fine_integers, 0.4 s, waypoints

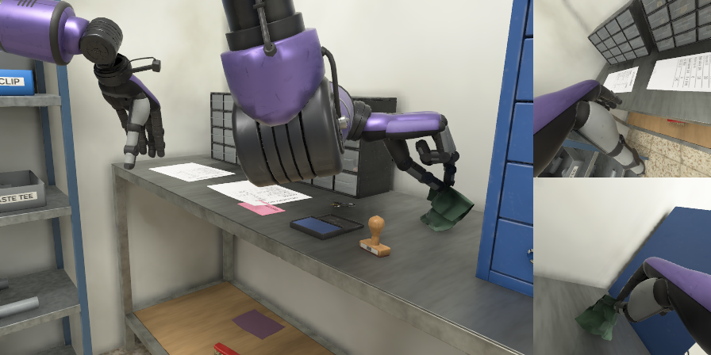R 634 -810 994, 1 -55 -83, 4 -83 55, 0, tips 27 72 216, 29 97 218, 12 79 110, -17 75 98, -39 74 89. L 765 -24 1009, 0 0 -100, -100 0 0, 168, tips 26 19 216, 37 -182 218, 7 -183 219, -22 -184 213, -49 -181 180. Camera -349 -502 1207, 97 11 -22, 11 -99 1
63392,-81003,99429,25557,534,34,0,2662,7153,21569,2851,9653,21768,1166,7918,10986,-1734,7481,9780,-3852,7367,8907,76457,-2358,100873,22215,-22197,15,16800,2644,1858,21618,3682,-18247,21827,700,-18306,21923,-2186,-18394,21277,-4904,-18085,17996

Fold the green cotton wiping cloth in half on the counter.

63413,-83270,98830,25524,553,32,18,2801,8662,21043,3101,8086,21195,1156,7931,10997,-1748,7450,9767,-3753,7295,8938,76452,-2367,100880,22218,-22206,9,16800,2643,1858,21618,3682,-18247,21827,700,-18306,21923,-2186,-18394,21277,-4904,-18085,17996
